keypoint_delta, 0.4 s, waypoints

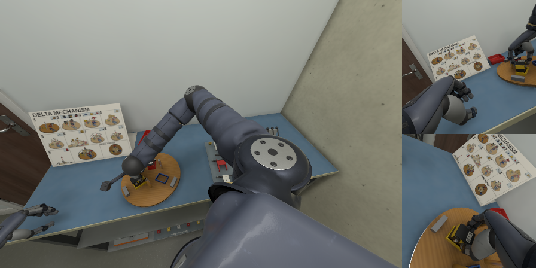R -296 597 298, 7 100 -2, -72 6 70, 27, tips 16 25 124, 23 68 125, 7 67 125, -10 43 56, -22 42 51. L -544 562 120, 27 88 38, 19 34 -92, 20, tips 15 -30 124, 21 -64 126, 4 -64 125, -12 -65 122, -27 -67 110. Base. Head -55 46. Camera 663, 0 72 70, 100 0 0

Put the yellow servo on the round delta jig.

R500517499490501511511499490t500520495i499491498m499492497r499500501l500500500 L500500500500498504502501496t500500500i500500500m500500500r500499500l500499500
